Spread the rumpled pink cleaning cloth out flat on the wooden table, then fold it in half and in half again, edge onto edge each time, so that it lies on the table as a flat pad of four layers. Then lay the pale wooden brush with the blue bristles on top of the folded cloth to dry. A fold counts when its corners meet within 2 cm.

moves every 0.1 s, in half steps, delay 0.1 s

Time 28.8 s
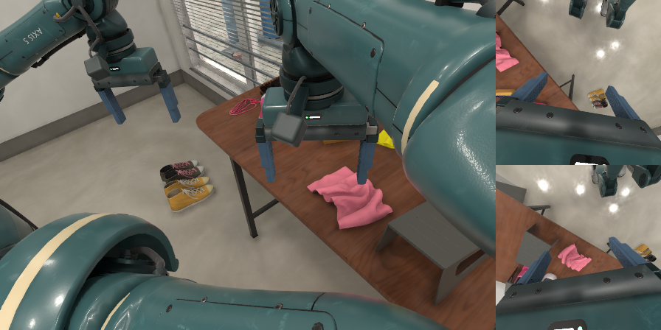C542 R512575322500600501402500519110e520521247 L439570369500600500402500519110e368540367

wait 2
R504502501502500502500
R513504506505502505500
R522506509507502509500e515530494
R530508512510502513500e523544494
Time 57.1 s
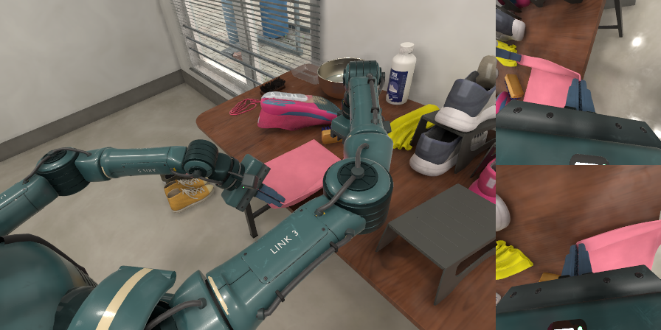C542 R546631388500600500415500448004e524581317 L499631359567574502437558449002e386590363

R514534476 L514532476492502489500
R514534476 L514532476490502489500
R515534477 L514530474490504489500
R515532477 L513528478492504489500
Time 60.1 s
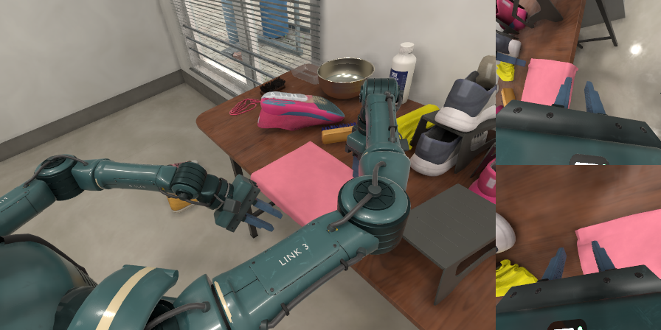C542 R552637382500600500414499448054e528584311 L493635351573568495436566460029e379595366

R435500496500508500500 L483490533526518508497e491480505
R435500496500508500527 L485490535528518508500e492484503
R439500495500508500500e506502487 L485490535528516508500e494480503
R443508495500508500510e503508495 L485494535528516508500
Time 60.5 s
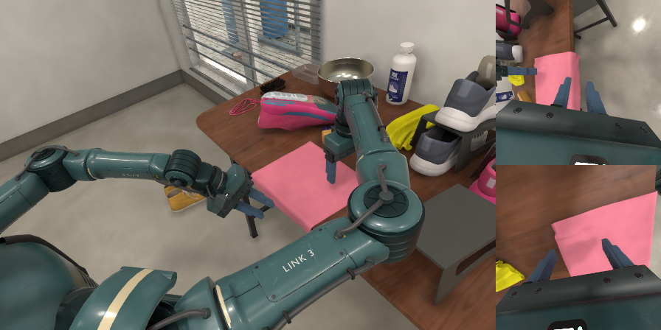C542 R539635381500600500412500453090e530582307 L489632357569573500428568482028e377590367

R461522496 L487498536526516508500
R480526499 L489494534525516506500
R494532499 L490496528523514507500
R498530500 L493498523519510505500
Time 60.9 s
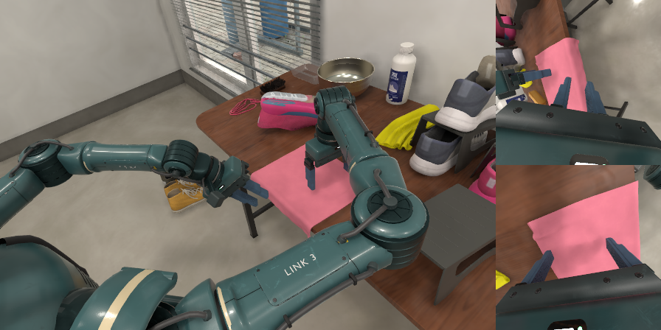C542 R530639381500600501410501456100e531584305 L487631365565575507424565504028e375587368

R500518500 L496500513510506502500
L499502504
hold
hold
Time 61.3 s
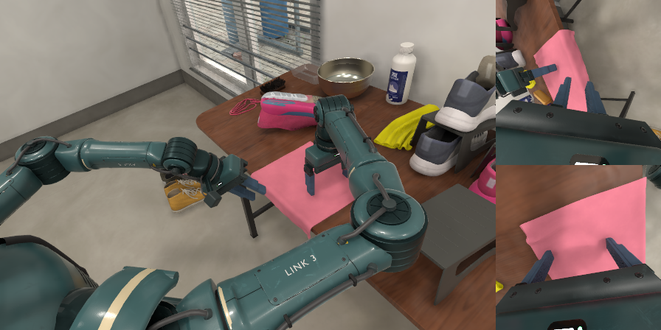C542 R530643381500600500410500456100e531585305 L486631368564576510423563514028e375585368

L500500500
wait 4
R500504500
R500510500
R500512498
R502510498
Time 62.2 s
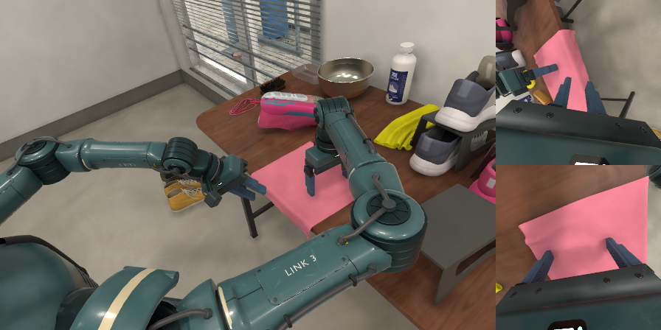C542 R530644381500600500410500456100e531586305 L486631368564576510423563514028e375585368

R507506495
R516506485
R523506478
R528506473
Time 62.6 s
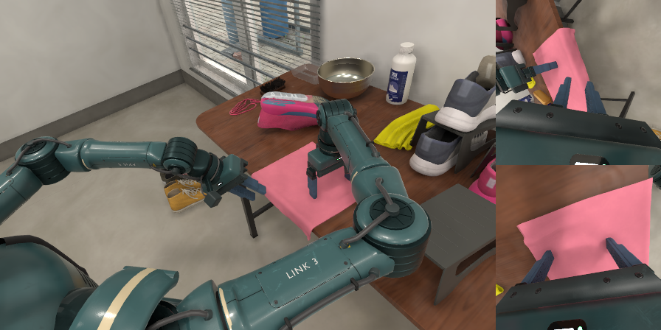C542 R532645379500600501410501456100e531586304 L486631368564576510423563514028e375585368

R530506473498498500500
R533504475
R533504481498498500500
R536506486
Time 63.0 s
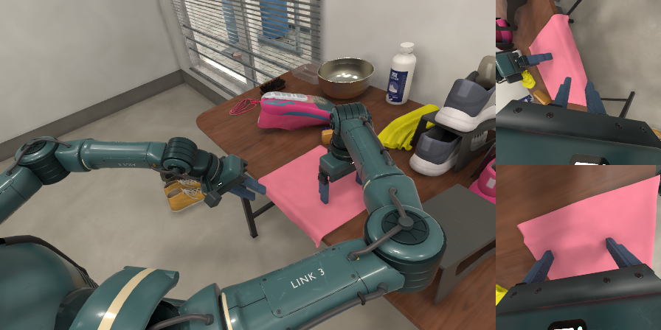C542 R538645374500600501411501455100e533586299 L486631368564576510423563514028e375585368

R537504492500498500500
R540504496
R538504498500498500500
R534504499498496500500
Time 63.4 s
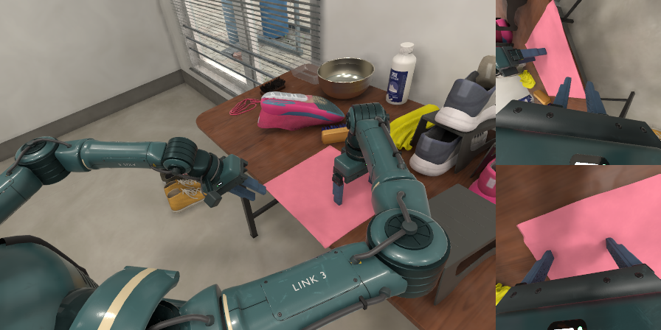C542 R546645373500600501411501454100e534587298 L486631368564576510423563514028e375585368

R524504500
hold
hold
hold
R506504499
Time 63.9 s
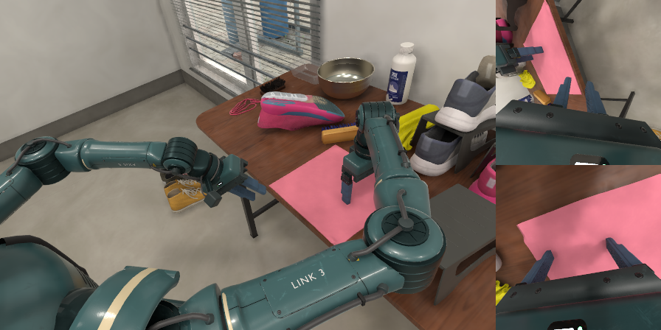C542 R549645373500600500412501452100e533587299 L486631368564576510423563514028e375585368

R508504501500498502500
R508504501
R506502499
R500488498500506500500 L503500504504502501500
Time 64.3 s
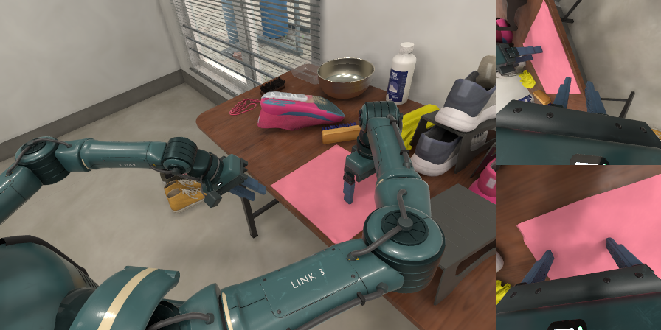C542 R551645373500600501413500451100e533587299 L486631368564576510423563514028e375585368

R495472495502514500497 L504500510509506503500
R488462488506522499500 L506500513515510504500
R483462480508528499492 L506502515517512505500
R478474477508532501500e511488456 L506502515519512505500
